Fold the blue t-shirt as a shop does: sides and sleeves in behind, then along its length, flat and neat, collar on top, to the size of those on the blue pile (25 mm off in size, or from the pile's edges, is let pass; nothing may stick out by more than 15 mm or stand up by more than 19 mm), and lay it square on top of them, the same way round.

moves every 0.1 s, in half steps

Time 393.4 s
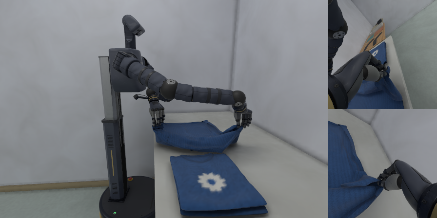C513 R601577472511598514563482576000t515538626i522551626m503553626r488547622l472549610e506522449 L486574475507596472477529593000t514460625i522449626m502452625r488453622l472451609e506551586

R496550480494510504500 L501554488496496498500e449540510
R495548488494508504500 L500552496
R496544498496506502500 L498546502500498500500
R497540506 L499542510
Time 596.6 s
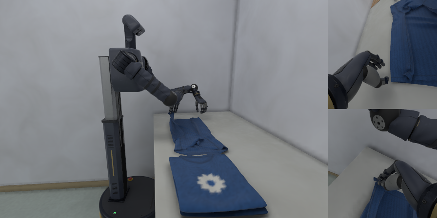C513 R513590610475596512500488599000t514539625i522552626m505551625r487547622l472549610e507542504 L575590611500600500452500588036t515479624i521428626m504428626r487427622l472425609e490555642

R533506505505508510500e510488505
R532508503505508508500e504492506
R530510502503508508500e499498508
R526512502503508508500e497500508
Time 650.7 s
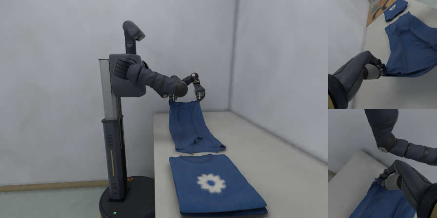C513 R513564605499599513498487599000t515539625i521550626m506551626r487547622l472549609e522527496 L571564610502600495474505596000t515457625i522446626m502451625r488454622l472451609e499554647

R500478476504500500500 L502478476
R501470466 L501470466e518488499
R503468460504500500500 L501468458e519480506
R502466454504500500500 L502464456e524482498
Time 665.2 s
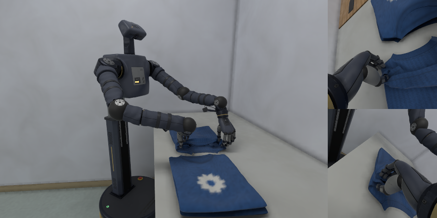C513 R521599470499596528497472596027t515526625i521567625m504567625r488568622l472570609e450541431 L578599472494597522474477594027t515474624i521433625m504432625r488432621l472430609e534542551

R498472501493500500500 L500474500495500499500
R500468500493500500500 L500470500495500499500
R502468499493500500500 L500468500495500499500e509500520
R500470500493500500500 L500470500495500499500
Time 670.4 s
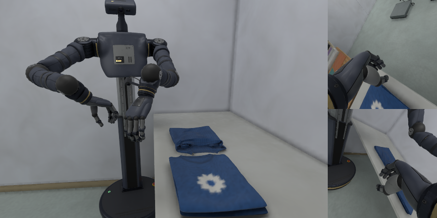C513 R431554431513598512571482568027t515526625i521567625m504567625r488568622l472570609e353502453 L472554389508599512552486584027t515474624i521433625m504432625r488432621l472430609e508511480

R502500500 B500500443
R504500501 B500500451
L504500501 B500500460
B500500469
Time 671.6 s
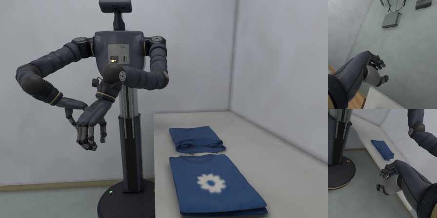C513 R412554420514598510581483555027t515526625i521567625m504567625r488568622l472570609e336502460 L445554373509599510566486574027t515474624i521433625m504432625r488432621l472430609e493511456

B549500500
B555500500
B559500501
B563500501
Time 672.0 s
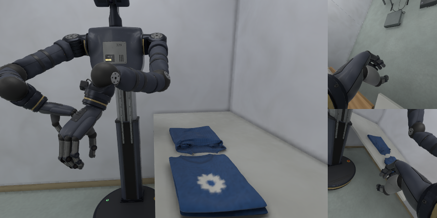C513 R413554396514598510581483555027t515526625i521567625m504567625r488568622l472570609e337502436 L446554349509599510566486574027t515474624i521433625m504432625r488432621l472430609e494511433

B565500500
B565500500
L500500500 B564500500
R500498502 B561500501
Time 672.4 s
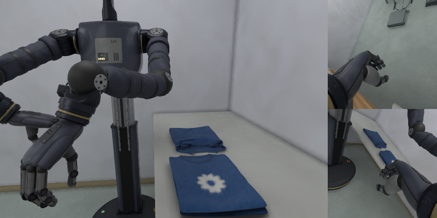C513 R414555367514598510581482555027t515526625i521567625m504567625r488568622l472570609e338502408 L447555320509599510566486574027t515474624i521433625m504432625r488432621l472430609e495511405

B558500501
B553500500
B547500500
B539500500
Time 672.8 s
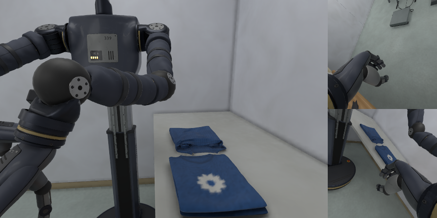C513 R415555345514598510581482555027t515526625i521567625m504567625r488568622l472570609e339502385 L448555298509599511566486574027t515474624i521433625m504432625r488432621l472430609e496511382

B531500500
B523500500
B514500500
B505500501
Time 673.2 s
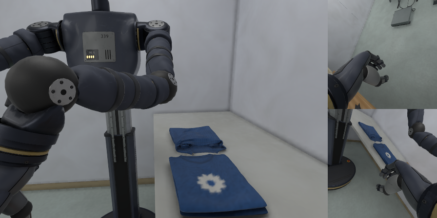C513 R415555336514598510581482555027t515526625i521567625m504567625r488568622l472570609e340502374 L448555289509599511566486574027t515474624i521433625m504432625r488432621l472430609e497511372

B500500506
B499500514
B500500523
R504500498 L504502498 B500500532
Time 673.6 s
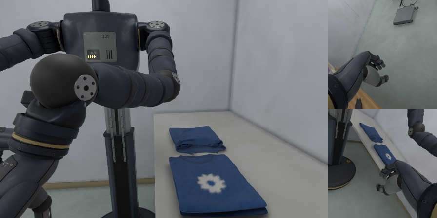C513 R420554337514598511579482559027t515526625i521567625m504567625r488568622l472570609e343502371 L456554291509599511562486577027t515474624i521433625m504432625r488432621l472430609e500511374

R504502496500498500500 L506502497 B500500540
R504500498 B500500547
B500500554
L501498504 B500500561
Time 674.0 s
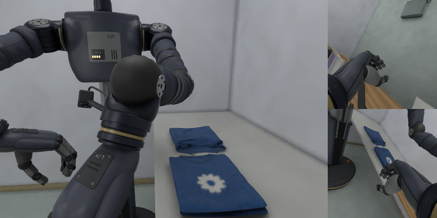C513 R439554335512598513568482571027t515526625i521567625m504567625r488568622l472570609e356502359 L481554296507599512550486586027t515474624i521433625m504432625r488432621l472430609e511511384

B500500567
R502500501 B500500571
L503500499 B500500575
R502500501 L502500501 B500500579
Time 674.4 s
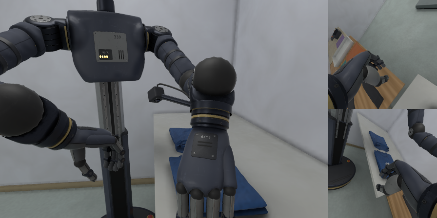C513 R465554339509598515551482584027t515526625i521567625m504567625r488568622l472570609e378502344 L515554309504599513530486594027t515474624i521433625m504432625r488432621l472430609e524511401

B500500581
B500500582
L499498502500498500500 B500500583
B500500583
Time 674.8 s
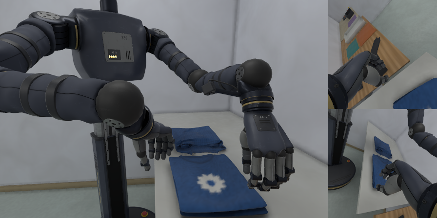C513 R493554350505598517529482594027t515526625i521567625m504567625r488568622l472570609e407502334 L549554334501599514505486599027t515474624i521433625m504432625r488432621l472430609e535511425

L500500500 B500500581
B500500578
B500500575
B500500571
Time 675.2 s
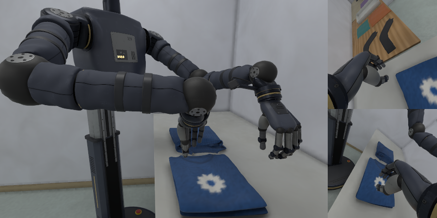C513 R516554366501598517506482598027t515526625i521567625m504567625r488568622l472570609e437502330 L574554363497599514482486597027t515474624i521433625m504432625r488432621l472430609e540511449

B500500565
B500500559
B500500553
L496500497 B500500546
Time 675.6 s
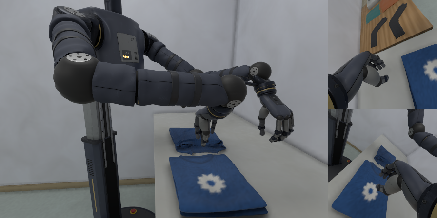C513 R530554382498598517489483598027t515526625i521567625m504567625r488568622l472570609e460502333 L588554389495599513465486593027t515474624i521433625m504432625r488432621l472430609e539511468

B500500538
R497500499 L497498499500502500500 B500500530
L499498498 B500500521
R498500496 B500500512
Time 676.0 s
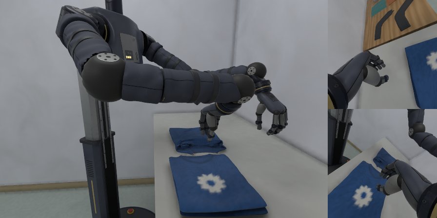C513 R536554390497598517481483597027t515526625i521567625m504567625r488568622l472570609e471502336 L593554401494599512459486590027t515474624i521433625m504432625r488432621l472430609e537511478

R499500496 L499500496
hold
hold
hold
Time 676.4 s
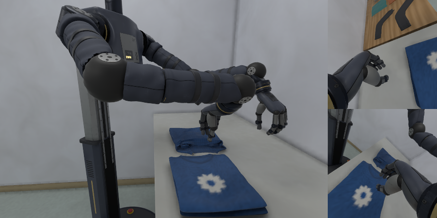C513 R536554389497598517481482597027t515526625i521567625m504567625r488568622l472570609e472502336 L593554401494599513458486590027t515474624i521433625m504432625r488432621l472430609e537511478

hold
hold
R500506500 L500506500
R500518500e500518500 L500518500e500518500
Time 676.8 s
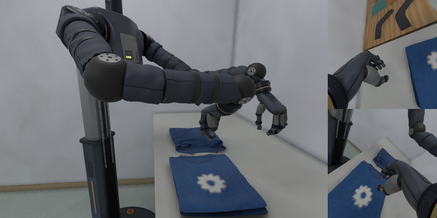C513 R536555389497598517481482597027t515526625i521567625m504567625r488568622l472570609e472502336 L593555401494599513458486590027t515474624i521433625m504432625r488432621l472430609e537511478

R500534500e500536500 L500534500e500536500
R500546500e500546500 L500546500e500546500
R500554500e499548503 L500554500e497546499
R500548500e501544502 L500550500e497544499
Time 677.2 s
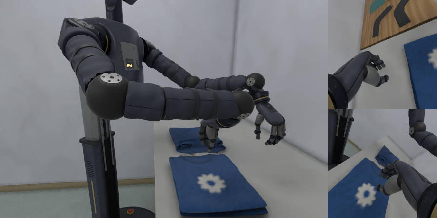C513 R536566389497598517481482597027t515526625i521567625m504567625r488568622l472570609e472511336 L593566401494599513458486590027t515474624i521433625m504432625r488432621l472430609e537520478

R500540500e500540500 L500540500e500540500
R500538500e500540500 L500536500e501540502
R498540501e500540500 L500538500e501540502
R500540500e500540500 L500540500e500542500
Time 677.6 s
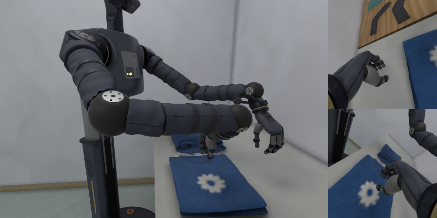C513 R536575390497598517481482597027t515526625i521567625m504567625r488568622l472570609e472520336 L593574401494599513458486590027t515474624i521433625m504432625r488432621l472430609e537528478

R500538500e499540498 L500538500e500542500
R500528500e500536496 L498528501e503540501
R500512500e501520497 L500512500
hold
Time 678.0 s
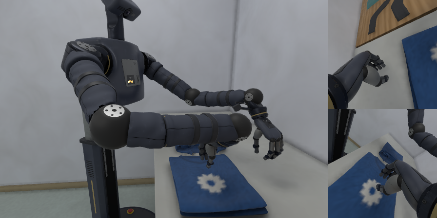C513 R536579389497598517481482597027t515526625i521567625m504567625r488568622l472570609e472527336 L593579401494599513458486590027t515474624i521433625m504432625r488432621l472430609e537536478

hold
hold
hold
R501502513t500505500i500497500m500496500r500496500l500497500 L496502517t500496500i500503500m500503500r500503500l500503500
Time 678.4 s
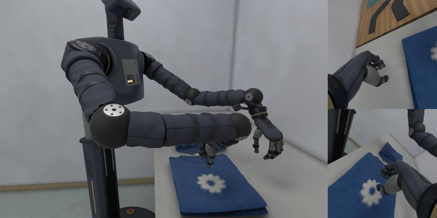C513 R536579390497598517481482597026t515526625i521567625m504567625r488568622l472570609e472527336 L593579401494599513458486590027t515474624i521433625m504432625r488432621l472430609e537536478

R501500525498502501500t500506500i500495500m500495500r500495500l500495500 L491500533500502500500t500494500i500505500m500504500r500504500l500505500
R502500533497504499500t500506500i500495500m500495500r500495500l500495500 L489500545497502499500t500494500i500505500m500504500r500504500l500505500
R504500537497504499500t500505498m500499499r500497500l500496500 L488500547497502499500i500504500m500504500r500504500l500504500
R503500542498504501500t501514496i500493498m500496499 L488502552498502501500t501492498i500504499
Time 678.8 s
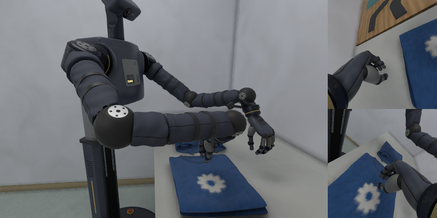C513 R537579397497599516483484597013t515534624i521562625m504562625r488562622l472564609e473528337 L590579411495599511460488591015t515467624i521439625m504438625r488438621l472436609e536541487

R504500544497504499500t500499500i500499500m500499500 L486500553498504501500t500499500i500501500m500502500
R505502545497504499500t500496501 L486502557t500493498i500504499m500501499
R505502547497506499500i500502501 L485502561497502499500t499503501i500499501m500501501
R506502554497506499500 L483502567497504499500m500500501
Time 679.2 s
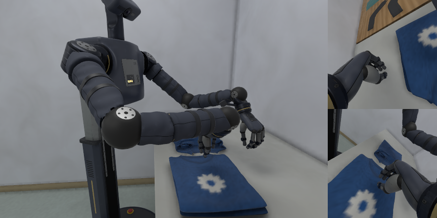C513 R538580407498599514487486598013t515533624i521561625m504561625r488562622l472563609e476530340 L587580423496599509461490592010t515464624i521440625m504439625r488439621l472437609e534546500

R506502555496506500500e522500517 L482502571498504501500
R507502557496506500500 L481502572498504501500
R509502557496506500500 L481502574497504499500
R510504558497506499500 L480502576497504499500
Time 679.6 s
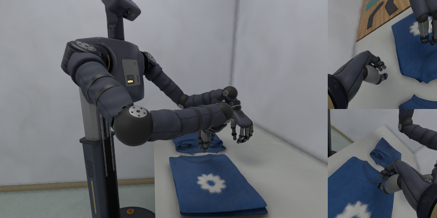C513 R540581419498599510491489599013t515533624i521561625m504561625r488562622l472563609e481530345 L583580439497600508464492593013t515467625i521439626m504439626r488439621l472437609e529549515

R510504560497506499500 L479504579498504501500
R509504561496506500500 L477504580498504501500
R511504562496506500500 L479504579497504499500
R513504561497508499500 L478504581497504499500
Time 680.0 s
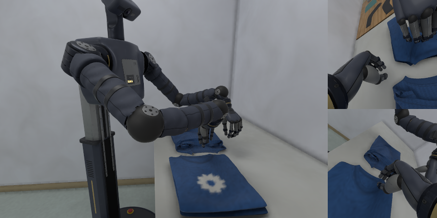C513 R542581431499600508495492600013t515533624i521561625m504561625r488562622l472563609e487532353 L579581454498600506467494594013t515467625i521439626m504439626r488439621l472437609e523549531

R514504563497510499500e527498537 L478504581498504501500
R511506562497510499500e525498537 L477504580498504501500
R513508561497512499500e523500538 L477506580496504500500
R514510559497512499500 L477506580
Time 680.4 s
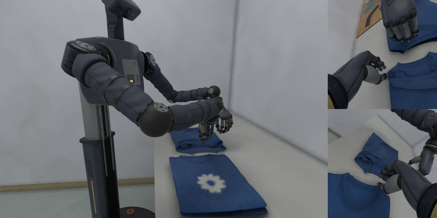C513 R546583446500600506504494600013t515533624i521561625m504561625r488562622l472563609e493532361 L574582474499600503470497595013t515467625i521439626m504439626r488439621l472437609e514546547

R514508559497512499500 L478506577498504501500
R513510557498512501500 L478510575498504501500
R515510556500512500500 L479512573498504501500
R516510554499512498500 L480514570497504499500
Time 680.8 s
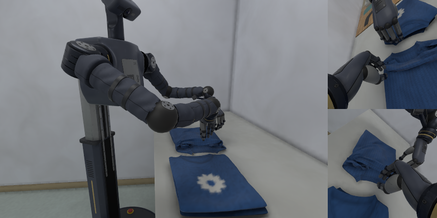C513 R549585458500600504513496599013t515533624i521561625m504561625r488562622l472563609e497533371 L570584490499600502472498596013t515467625i521439626m504439626r488439621l472437609e505540560

R515512550499512498500 L479516568
R514512548498510501500e520486540 L480516564498502501500
R514510546498510501500e523478538 L480516559498504501500
R516510541499510498500e517486538 L483516556
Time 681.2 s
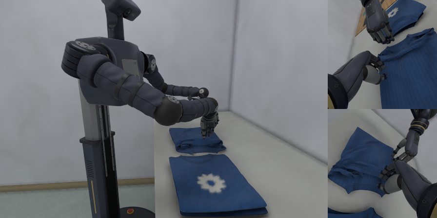C513 R552588468500600503521497598013t515533624i521561625m504561625r488562622l472563609e501530380 L565587503500600500475500597013t515467625i521439626m504439626r488439621l472437609e496534568

R513512540499508498500 L482516554500502500500
R512510536499508498500 L485514549500502500500
R511508534498508501500 L485514544498502501500
R510508531498506501500 L487512539
